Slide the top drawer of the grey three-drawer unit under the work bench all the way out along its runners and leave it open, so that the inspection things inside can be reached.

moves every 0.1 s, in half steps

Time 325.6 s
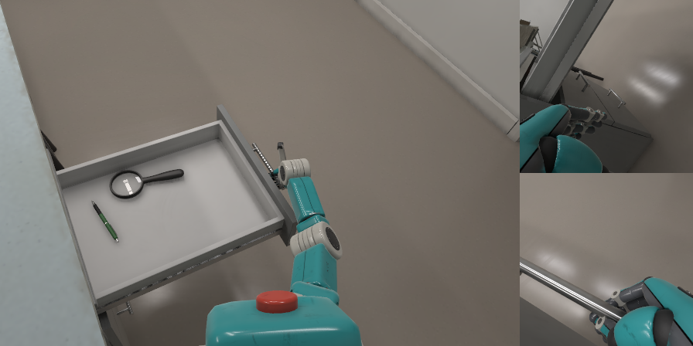C552 R525724419430563533571560537000t509533578i514531581m503529580r492529581l483529572e543686347 L480730287500600500545500411063t510508581i514431582m503430583r492430580l481431568e499714222

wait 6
Rt505522485i499487493m500495498
Rt501508496i500496498m500498499
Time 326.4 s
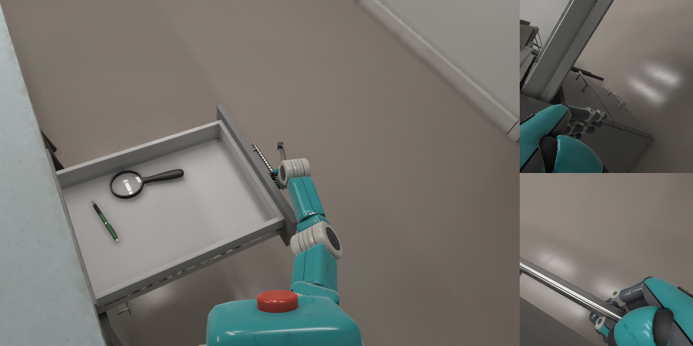C552 R525724419429563533571560537000t510532579i514532581m503529580r492529581l483529572e543686347 L480730287500600500545500411063t510508581i514431582m503430583r492430580l481431568e499714222

Rt500499500i500501500m500501500r500501500l500501500
Rt500497500i500502499m500504500r500504500l499503500
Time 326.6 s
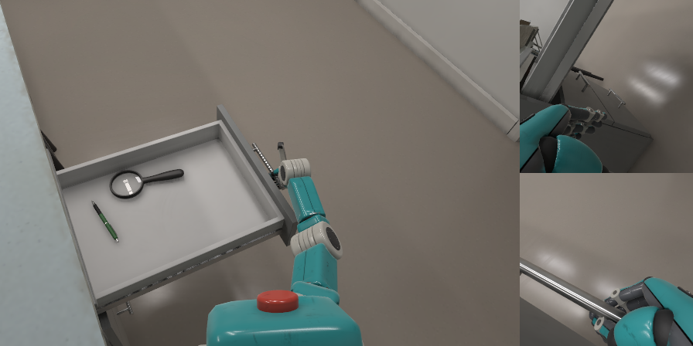C552 R525724419429563533571560537000t510531579i515534582m503529580r492529581l483529572e543686347 L480730287500600500545500411063t510508581i514431582m503430583r492430580l481431568e499714222

Rt500496500i500503499m500506500r500506500l499505500
Rt499486502i500509501m500511502r499516500l499519500
